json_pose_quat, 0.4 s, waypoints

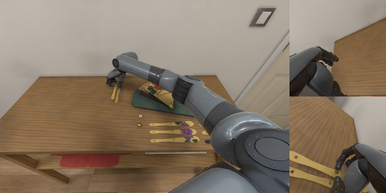R 745 -123 35, 1 -1 -100, 64 77 0, 6, tips 17 30 108, 25 59 109, 6 44 66, -13 42 59. L 516 320 295, 0 0 -100, -100 0 0, 96, tips 17 13 122, 29 -106 123, 6 -107 125, -18 -107 121. Base. Head -25 46. Camera 123 -34 563, 63 -29 -72, -42 -91 0
{"right": {"position": [0.745, -0.123, 0.035], "rotation": [0.007, 0.343, 0.939, -0.004], "gripper": 0.006, "thumb": [0.017, 0.030, 0.108], "index": [0.025, 0.059, 0.109], "middle": [0.006, 0.044, 0.066], "ring": [-0.013, 0.042, 0.059]}, "left": {"position": [0.516, 0.320, 0.295], "rotation": [0.001, 0.707, -0.708, 0.000], "gripper": 0.096, "thumb": [0.017, 0.013, 0.122], "index": [0.029, -0.106, 0.123], "middle": [0.006, -0.107, 0.125], "ring": [-0.018, -0.107, 0.121]}, "base": [0.000, 0.000, 0.000], "head": [-0.438, 0.802]}

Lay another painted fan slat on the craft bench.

{"right": {"position": [0.763, -0.099, 0.014], "rotation": [0.009, 0.332, 0.943, -0.002], "gripper": 0.000, "thumb": [0.018, 0.034, 0.107], "index": [0.025, 0.056, 0.107], "middle": [0.006, 0.044, 0.067]}}
